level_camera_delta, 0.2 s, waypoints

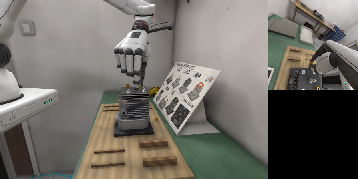R 14 119 499, -1 100 0, -35 -1 -94, 0, tips 22 50 177, 24 80 179, 9 64 89, -15 61 79, -31 59 72. Base. Camera 1144, 0 28 96, 100 1 0

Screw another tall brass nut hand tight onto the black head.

R521485529500476499499t502515496i502485495m500500500r500500500l501499501 B500500500
